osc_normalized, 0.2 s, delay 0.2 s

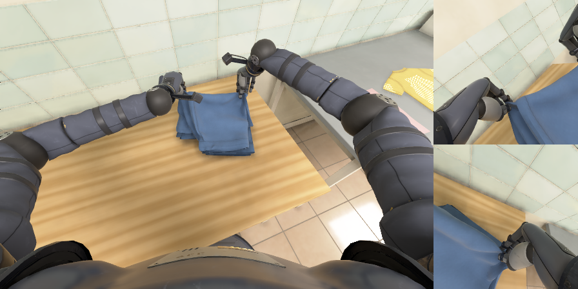R 687 -96 920, -18 7 -98, 98 10 -17, 1, tips 16 34 125, 21 49 125, 2 49 125, -12 46 121, -28 49 109. L 653 132 959, 46 -5 -88, -89 -1 -46, 0, tips 15 -44 123, 23 -56 127, 4 -41 122, -12 -47 122, -28 -49 109. Base. Head 0 57. Camera 120 0 1418, 54 0 -84, 0 -100 0

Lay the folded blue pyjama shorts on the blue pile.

[0.031, -0.005, -0.045, 0.001, 0.054, 0.002, 1.00, 0.000, 0.000, 0.000, 0.000, 0.000, 0.000, 0.000, 0.000, 0.000, 0.000, 0.000, 0.000, 0.000, 0.000, 0.000, 0.039, 0.001, -0.083, 0.002, 0.038, 0.000, 1.00, 0.000, 0.000, 0.000, 0.000, 0.000, 0.000, 0.000, 0.000, 0.000, 0.000, 0.000, 0.000, 0.000, 0.000, 0.000, 0.000, 0.000, 0.000, 0.000, 0.000]
